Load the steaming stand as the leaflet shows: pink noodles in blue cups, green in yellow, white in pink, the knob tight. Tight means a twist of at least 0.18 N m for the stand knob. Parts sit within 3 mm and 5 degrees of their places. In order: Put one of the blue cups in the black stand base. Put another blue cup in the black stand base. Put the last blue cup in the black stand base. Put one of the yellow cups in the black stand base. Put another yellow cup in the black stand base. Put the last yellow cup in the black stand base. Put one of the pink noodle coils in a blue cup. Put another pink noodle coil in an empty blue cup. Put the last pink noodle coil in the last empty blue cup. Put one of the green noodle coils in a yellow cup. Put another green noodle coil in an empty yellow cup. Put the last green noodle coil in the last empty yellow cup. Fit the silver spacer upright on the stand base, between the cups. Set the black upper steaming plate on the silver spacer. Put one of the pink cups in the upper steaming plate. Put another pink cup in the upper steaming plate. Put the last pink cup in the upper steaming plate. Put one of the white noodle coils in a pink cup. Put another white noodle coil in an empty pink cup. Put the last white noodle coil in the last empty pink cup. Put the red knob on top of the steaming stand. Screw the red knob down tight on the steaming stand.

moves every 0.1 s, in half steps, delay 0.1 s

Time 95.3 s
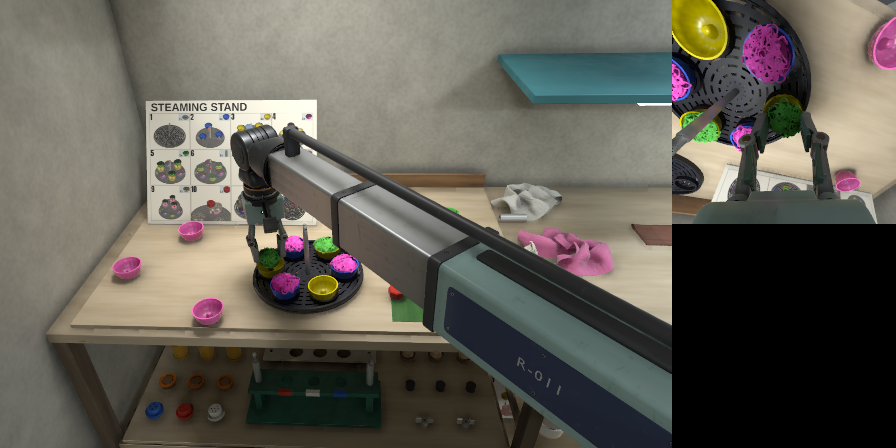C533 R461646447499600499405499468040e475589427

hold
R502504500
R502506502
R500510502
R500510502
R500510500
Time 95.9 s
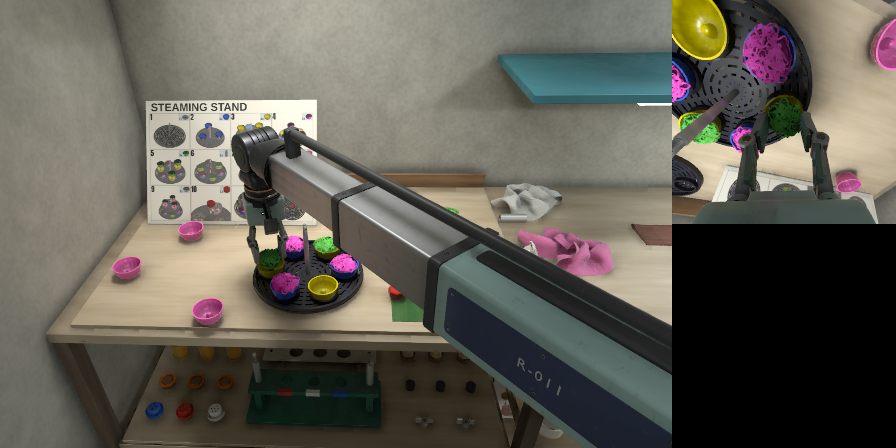C533 R461647447499600499405499468040e476590427

R500510500
R500510500
R500510500
R500510500
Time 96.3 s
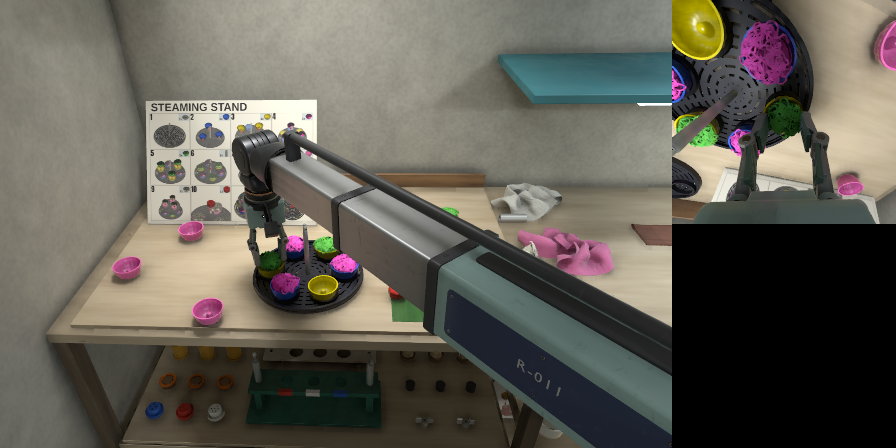C533 R461648447499600499405499468040e476591427

R502508500
R502506500
R500500500
hold
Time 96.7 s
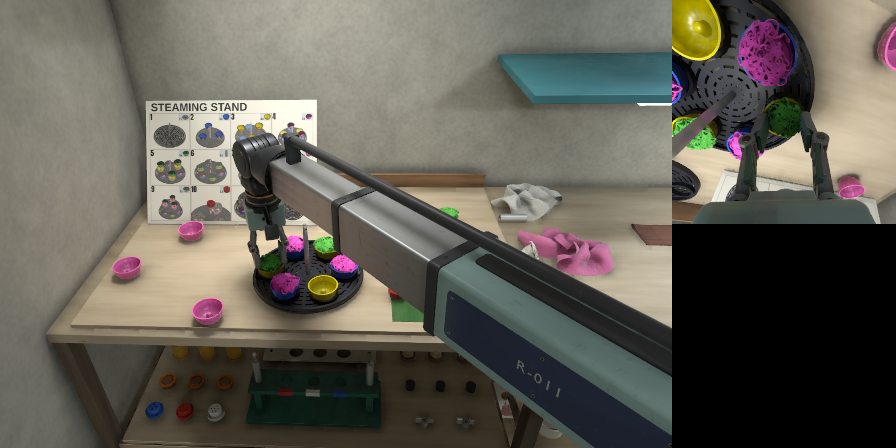C533 R461650447499600499405499468040e476592427

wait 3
R500500500500500500514
R500500500500500500513
hold
hold
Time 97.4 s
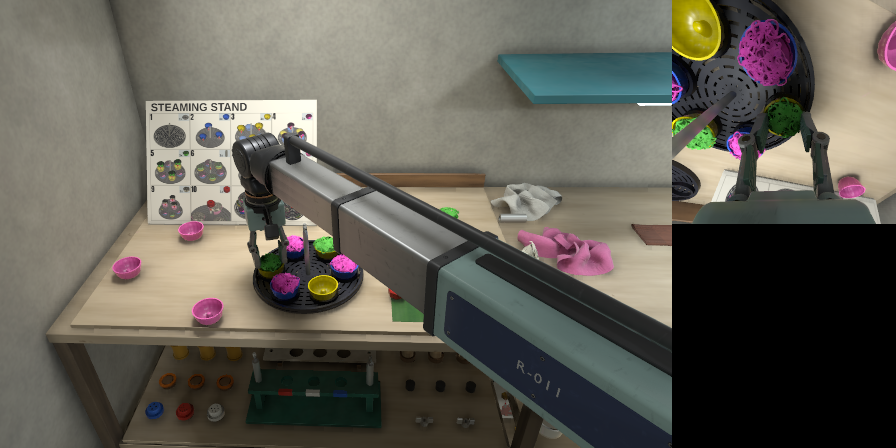C533 R461650447499600499405499468046e476592427

hold
R502492502
R505482503500500500508
R523470517500502500500
R548464535500504500500
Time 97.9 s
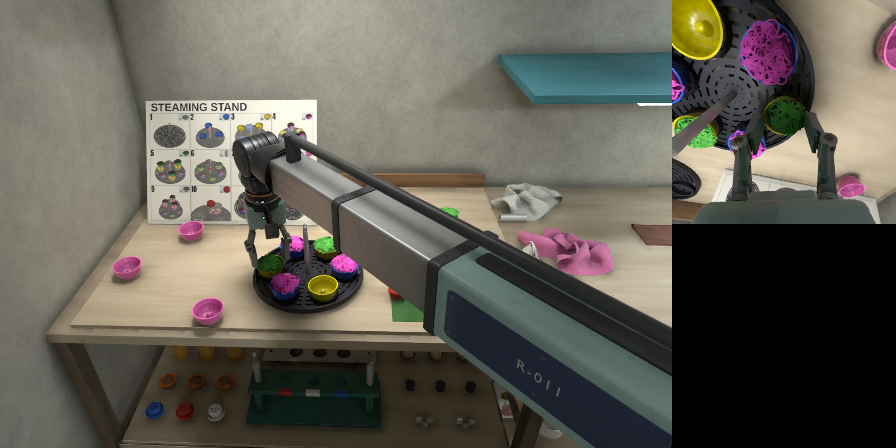C533 R461649447499600499405499468054e476591427

R580464558500506500500
R607470578500510500500
R627478588500512500500
R639488588500512500500
